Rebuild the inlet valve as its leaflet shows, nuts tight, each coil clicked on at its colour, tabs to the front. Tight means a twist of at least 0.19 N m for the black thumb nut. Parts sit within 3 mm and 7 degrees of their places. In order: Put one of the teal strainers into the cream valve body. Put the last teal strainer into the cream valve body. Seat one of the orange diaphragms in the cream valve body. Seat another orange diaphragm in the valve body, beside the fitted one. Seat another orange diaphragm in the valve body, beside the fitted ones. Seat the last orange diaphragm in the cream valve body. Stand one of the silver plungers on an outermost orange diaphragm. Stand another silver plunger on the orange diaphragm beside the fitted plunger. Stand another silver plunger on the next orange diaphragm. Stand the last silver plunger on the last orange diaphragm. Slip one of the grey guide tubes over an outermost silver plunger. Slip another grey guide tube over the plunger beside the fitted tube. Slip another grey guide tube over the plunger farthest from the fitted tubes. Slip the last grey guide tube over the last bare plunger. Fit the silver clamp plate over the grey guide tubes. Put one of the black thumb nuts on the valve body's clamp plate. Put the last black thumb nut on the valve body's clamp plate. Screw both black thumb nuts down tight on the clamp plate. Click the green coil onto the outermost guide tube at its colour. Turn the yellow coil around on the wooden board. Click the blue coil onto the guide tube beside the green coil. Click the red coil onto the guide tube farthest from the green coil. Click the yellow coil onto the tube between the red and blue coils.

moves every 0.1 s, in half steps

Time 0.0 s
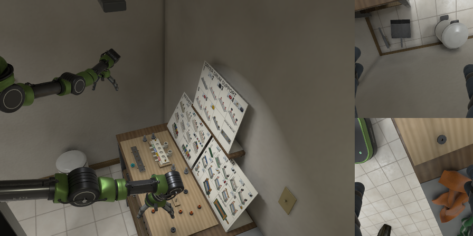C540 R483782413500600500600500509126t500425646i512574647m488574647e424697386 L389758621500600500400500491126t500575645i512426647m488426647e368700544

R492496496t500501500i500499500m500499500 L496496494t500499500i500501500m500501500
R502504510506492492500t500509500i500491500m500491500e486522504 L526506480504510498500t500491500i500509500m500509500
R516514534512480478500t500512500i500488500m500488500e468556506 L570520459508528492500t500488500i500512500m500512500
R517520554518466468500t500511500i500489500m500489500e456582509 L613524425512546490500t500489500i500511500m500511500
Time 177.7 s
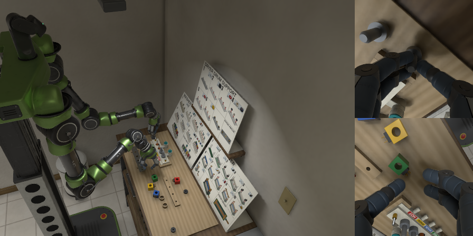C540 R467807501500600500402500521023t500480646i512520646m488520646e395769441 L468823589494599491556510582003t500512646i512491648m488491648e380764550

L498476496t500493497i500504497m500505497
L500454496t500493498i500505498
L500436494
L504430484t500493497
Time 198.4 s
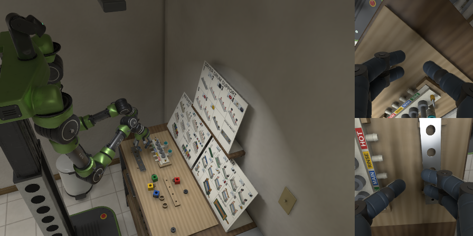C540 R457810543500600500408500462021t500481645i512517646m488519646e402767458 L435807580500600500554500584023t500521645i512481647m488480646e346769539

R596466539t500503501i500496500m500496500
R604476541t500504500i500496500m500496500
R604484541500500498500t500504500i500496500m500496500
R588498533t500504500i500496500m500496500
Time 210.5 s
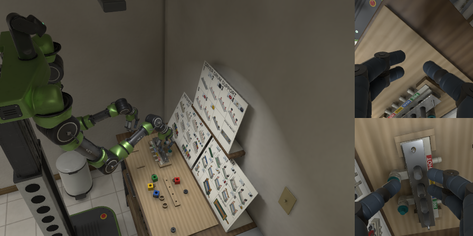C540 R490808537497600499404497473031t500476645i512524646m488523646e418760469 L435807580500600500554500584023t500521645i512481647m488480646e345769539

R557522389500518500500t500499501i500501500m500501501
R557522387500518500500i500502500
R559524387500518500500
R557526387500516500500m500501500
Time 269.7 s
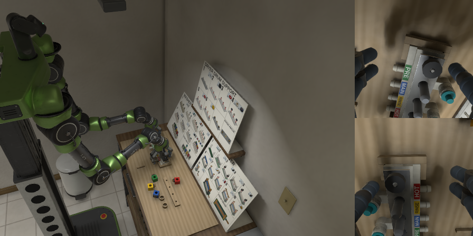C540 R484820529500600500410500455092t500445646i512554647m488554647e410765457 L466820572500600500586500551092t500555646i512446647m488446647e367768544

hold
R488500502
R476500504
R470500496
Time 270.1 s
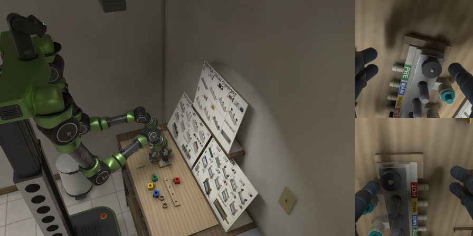C540 R482820529500600500410500455092t500445646i512554647m488554647e409766457 L466820572500600500586500551092t500555646i512446647m488446647e367768544

R474498484
R486498476
R496500474
R504500472
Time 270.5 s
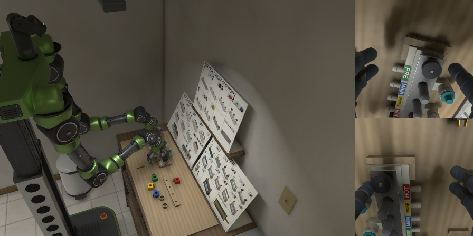C540 R480820527500600500411500455097t500440645i512554647m488554647e406767454 L466820573500600500586500551092t500555646i512446647m488446647e367768544

R508498468t500506500 L496498498
R508498466t500507501 L486498502
R508498470t500508501 L476498504
R512500482t500508501 L472498496
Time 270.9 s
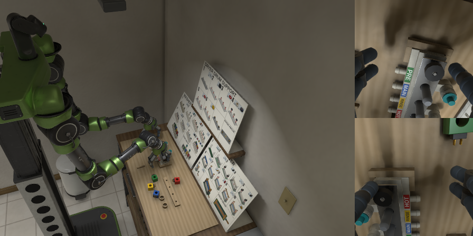C540 R482820521500600500410500455091t500446646i512554647m488554647e406767452 L464820573500600500586500551092t500555646i512446647m488446647e365768544

R516498498t500504500 L476500484
R516498514t500499500 L488500476
R514498526t500497500 L500500474t500499500
R502500532 L506500472t500496500
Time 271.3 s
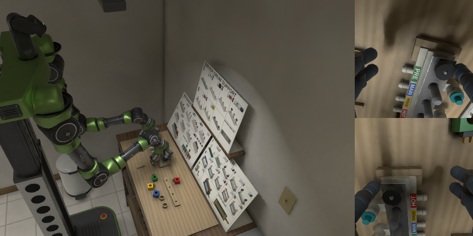C540 R485820524500600500410500456091t500446646i512554647m488554647e408766454 L463820570500600500586500551098t500560645i512446647m488446647e362768543

R492498534 L508500470t500494501
R480498528 L508500472t500492501
R474498518 L508498474t500492501
R472498502 L512498484t500492501
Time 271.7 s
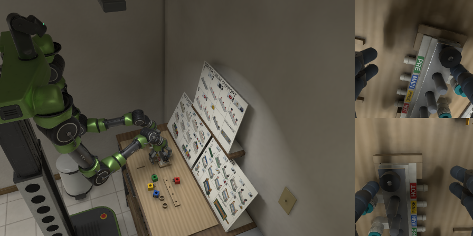C540 R482820529500600500410500455092t500445646i512554647m488554647e409766457 L465820565500600500586500551092t500555646i512446647m488446647e364768542

R476498490 L518498498t500494501
R488498480 L518500514t500499500
R498500476t500501500 L512500528t500503500
R506500472t500504500 L500500534
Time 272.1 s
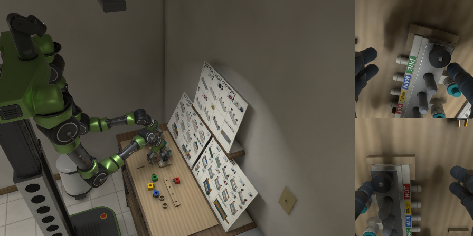C540 R480820527500600500411500455097t500440645i512554647m488554647e407767454 L467820568500600500586500551090t500553646i512446647m488446647e367768543

R508500470t500506501 L488496534
R508500468t500507501 L476498524
R508500470t500507501 L470496514
R512500482t500507501 L472498498
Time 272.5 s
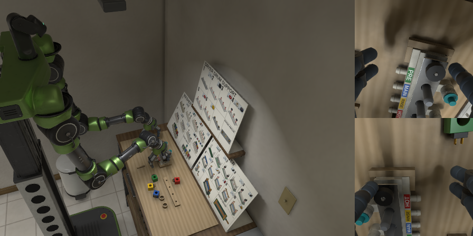C540 R482820522500600500410500455091t500446646i512554647m488554647e406767452 L464820573500600500586500551092t500555646i512446647m488446647e365768544

R516500496t500505500 L478500484
R518500514t500499500 L490500478
R516500526 L500500474t500499500
R504500534t500497500 L506500472t500496500
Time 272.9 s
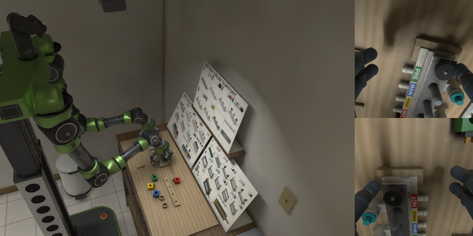C540 R485820525500600500410500456091t500446646i512554647m488554647e408766454 L463820570500600500586500551098t500561645i512446647m488446647e362768543

R492498534 L508500470t500494501
R478498526 L508500472t500492501
R472498516 L510498474t500491501
R472498500 L512498484
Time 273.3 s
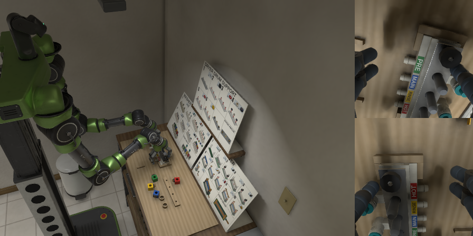C540 R482820529500600500410500455092t500445646i512554647m488554647e409766457 L465820565500600500586500551092t500555646i512446647m488446647e364768542

R476498486 L516498498t500494500
R486498478 L518498514t500500499
R498500476 L514498526t500503500
R504500472 L502496534
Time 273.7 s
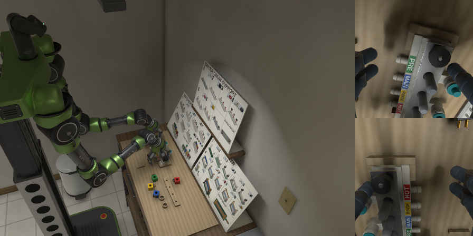C540 R480820527500600500411500455097t500440645i512554647m488554647e407767454 L468820569500600500586500551091t500554645i512446647m488446647e367767543

R508500468t500506501 L490496532
R506498468 L478498524t500501500
R506496472t500507501 L472498514
R512498484t500507500 L472498500
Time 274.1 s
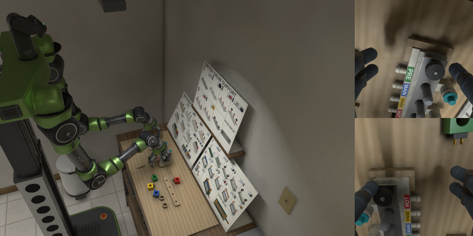C540 R482820522500600500410500455092t500445646i512554647m488554647e406767452 L464820573500600500586500551092t500555646i512446647m488446647e365768544

R516498498 L474500486
R518500514t500499500 L486500478
R512498526t500497500 L498500474
R502498534 L506500472t500495501
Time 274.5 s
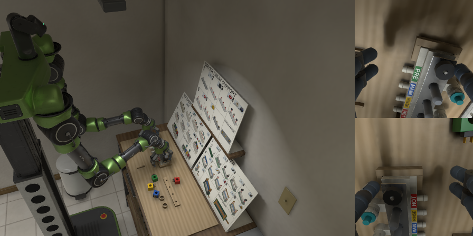C540 R485820525500600500410500456091t500446646i512554647m488554647e408766454 L463820570500600500586500551098t500561645i512446647m488446647e362768543

R492496536 L508500470t500493501
R480498528 L508500470t500492501
R474496516 L508500474t500491501
R472498500 L512498484t500491501
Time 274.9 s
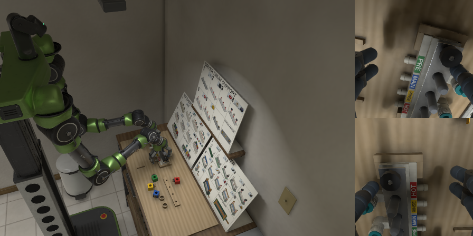C540 R482820529500600500410500455092t500445646i512554647m488554647e409766457 L465820565500600500586500551092t500555645i512446647m488446647e364768542

R476498486 L518498500
R486500478 L518498516t500499500
R496500474 L514500528t500503500
R504500472 L502498534t500504500
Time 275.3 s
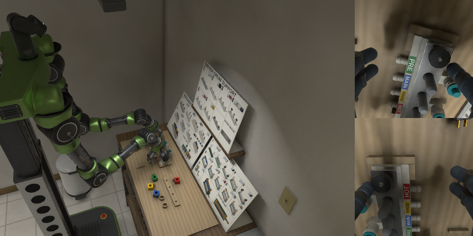C540 R480820527500600500411500455097t500440645i512554647m488554647e406767454 L468820569500600500586500551090t500553646i512446647m488446647e367767543

R506500470t500506501 L490496532
R506500468t500508501 L478498524
R508500472 L472498516
R514500482t500508501 L472498500
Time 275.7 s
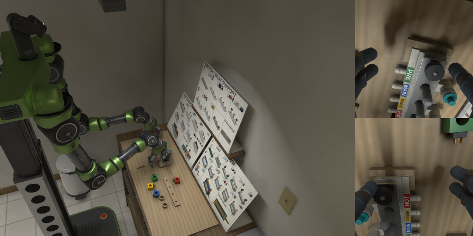C540 R482820522500600500410500455092t500445645i512554647m488554647e406767452 L464820573500600500586500551092t500555646i512446647m488446647e365768544

R518498496t500506501 L476498486
R518498514t500499500 L488498478
R514500526 L500498474
R502502534 L506498472
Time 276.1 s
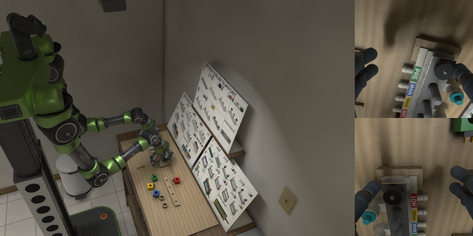C540 R485820525500600500410500456091t500446646i512554647m488554647e408766454 L463820570500600500586500551097t500560645i512446647m488446647e363768543

R494498534t500498500 L508498470t500495501
R490498522 L508498470t500493501
L508498472t500492501
L512498482
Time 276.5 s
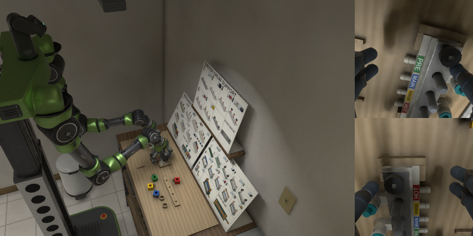C540 R484820528500600500410500456092t500445646i512554647m488554647e409766457 L465820565500600500586500551092t500555646i512446647m488446647e364768542

R498498500 L518498498t500495500
L518500516t500500499
L512500528t500502500
L500498534t500503500
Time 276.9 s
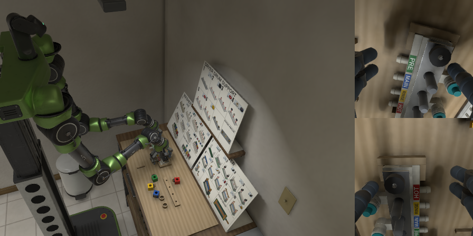C540 R484820529500600500410500455092t500445646i512554647m488554647e410766457 L467820568500600500586500551091t500554646i512446647m488446647e367767543

L492496532
L488498522t500501500
hold
hold
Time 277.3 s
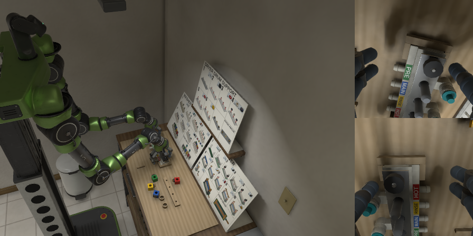C540 R484820529500600500410500455092t500445646i512554647m488554647e409766457 L466820572500600500586500551092t500555646i512446647m488446647e366768544

hold
R490500504
R478500506
R472500500
R474498486
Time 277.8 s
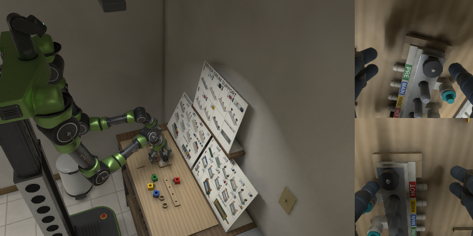C540 R481820529500600500410500455092t500445646i512554647m488554647e408766456 L466820572500600500586500551092t500555646i512446647m488446647e366768544

R486498478
R496498474
R506500472
R508500470t500506501 L498498498
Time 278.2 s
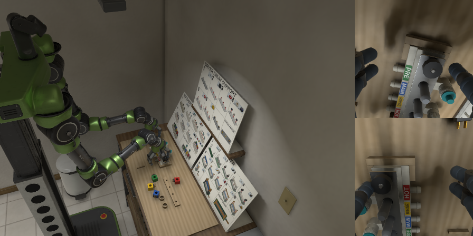C540 R480820527500600500411500455097t500440645i512554647m488554647e406767454 L466820572500600500586500551092t500555646i512446647m488446647e366768544

R508500468t500507501 L488498502
R506500472t500508501 L478498504
R512500482t500508500 L474500498
R516498496 L476502486
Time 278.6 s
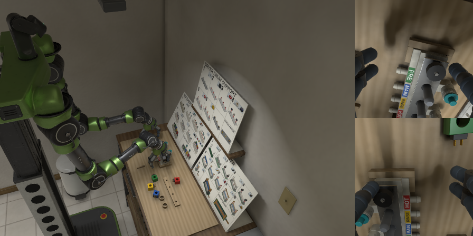C540 R482820521500600500410500455090t500447646i512554647m488554647e406767452 L464820572500600500586500551092t500555646i512446647m488446647e364768543

R518498514t500500499 L488502478
R514498526t500497500 L500500476
R504500532 L506500474
R494498534 L510500470t500494501
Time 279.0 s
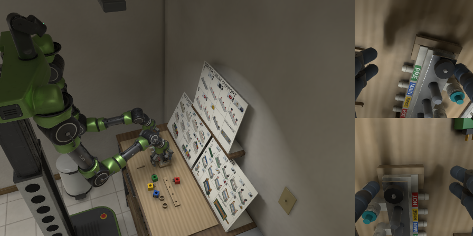C540 R485820526500600500410500455091t500446645i512554647m488554647e409766455 L463820570500600500586500551097t500560645i512446647m488446647e363768543

R480498528t500499500 L510500470t500493501
R474498518 L510498474t500492501
R472498500 L512498484
R476500486 L516498498
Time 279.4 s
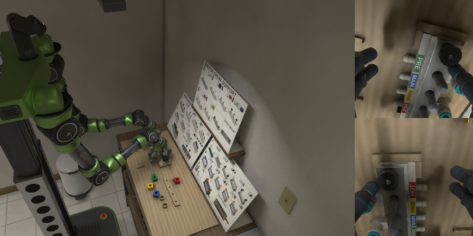C540 R481820529500600500410500455092t500445645i512554647m488554647e408766456 L465820565500600500586500551090t500553646i512446647m488446647e365768542

R488500478 L516498514t500501500
R498502476 L510498528t500503500
R504500472t500504501 L500496534
R506498470t500505501 L490498534
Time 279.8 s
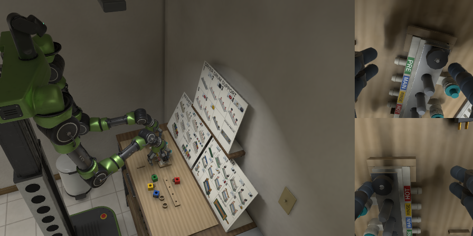C540 R481820526500600500411500455097t500440645i512554647m488554647e406767454 L467820569500600500586500551092t500555646i512446647m488446647e367767543

R508498470t500506501 L488498522
R508500472t500507501
R512500484t500507501
R518498498
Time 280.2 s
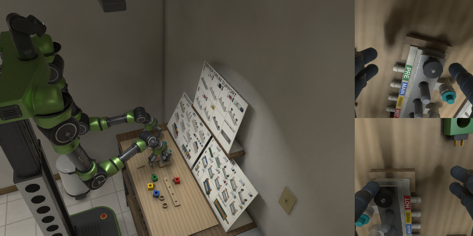C540 R482820521500600500410500455091t500446646i512554647m488554647e406767452 L466820572500600500586500551092t500555646i512446647m488446647e366768544

R520498516t500499500
R514498526
R502500534t500497500
R490498534
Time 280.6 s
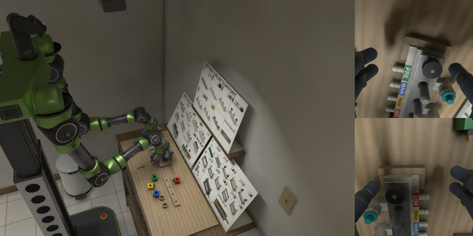C540 R485820525500600500410500456091t500446646i512554647m488554647e409766456 L466820572500600500586500551092t500555646i512446647m488446647e367768544

R478498530
R472496520
R472498502
R476498486
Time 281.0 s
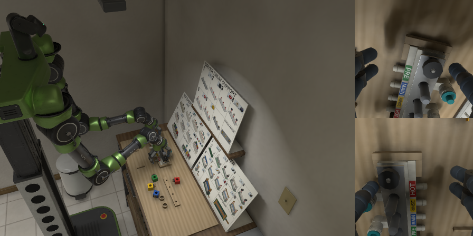C540 R481820530500600500410500455092t500445646i512554647m488554647e408766457 L466820572500600500586500551092t500555646i512446647m488446647e366768544

R486500476
R496500474
R504500472t500503500
R506500470t500506500
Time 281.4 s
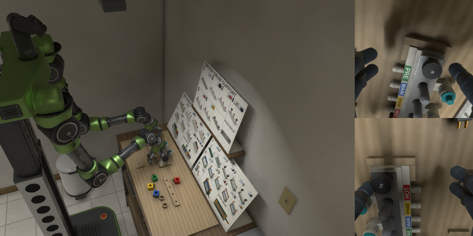C540 R480820526500600500411500455097t500440645i512554647m488554647e406767454 L466820573500600500586500551092t500555646i512446647m488446647e366768544

R508500470
R508500472t500508501
R512500480t500508501
R516498496
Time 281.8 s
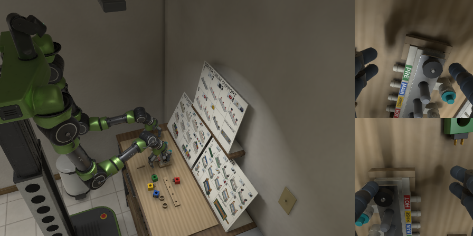C540 R482820522500600500410500455091t500446645i512554647m488554647e406767452 L466820572500600500586500551092t500555646i512446647m488446647e366768544

R518498514t500500501
R514498528t500497500
R504498534
R494496536
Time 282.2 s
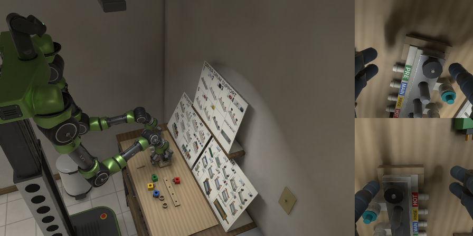C540 R485820526500600500410500455091t500446646i512554647m488554647e409766456 L466820572500600500586500551092t500555646i512446647m488446647e367768544

R480498530
R474498518
R472498502
R476498486
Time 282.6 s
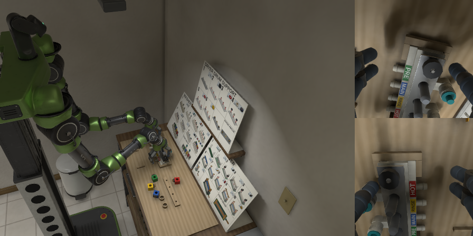C540 R481820529500600500410500455092t500445646i512554647m488554647e408766457 L466820572500600500586500551092t500555646i512446647m488446647e366768544

R486500476
R496500474
R504500472
R508500470t500505501
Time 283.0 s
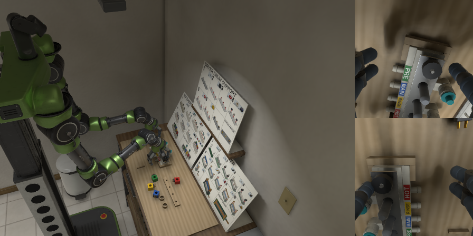C540 R480820527500600500411500455097t500440645i512554647m488554647e406767454 L466820573500600500586500551092t500555646i512446647m488446647e366768544

R508500468t500507501
R508500472
R512500482t500507501
R518498496t500505500
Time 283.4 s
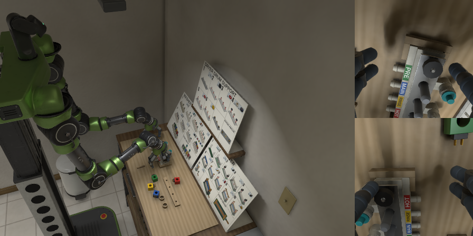C540 R482820522500600500410500455091t500446646i512554647m488554647e406767452 L466820572500600500586500551092t500555646i512446647m488446647e366768544

R520498514t500501500
R516498528t500498500
R502498536t500497500
R492496536
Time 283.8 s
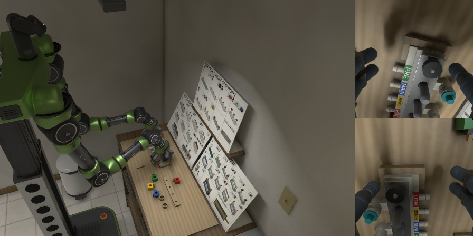C540 R485820526500600500410500456091t500446646i512554647m488554647e409766456 L466820572500600500586500551092t500555646i512446647m488446647e367768544

R488498524
hold
hold
hold
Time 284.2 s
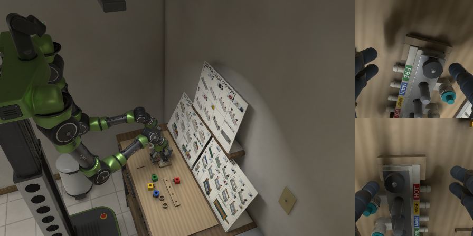C540 R484820529500600500410500455092t500445646i512554647m488554647e410766457 L466820572500600500586500551092t500555646i512446647m488446647e366768544

R488500504
R478502506
R472502496
R476500484
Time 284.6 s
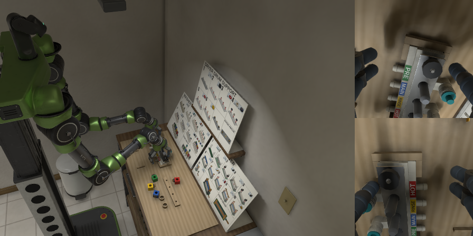C540 R481820529500600500410500455092t500445646i512554647m488554647e408766456 L466820572500600500586500551092t500555646i512446647m488446647e366768544

R486498476
R496500474
R506500470
R508500468t500506501
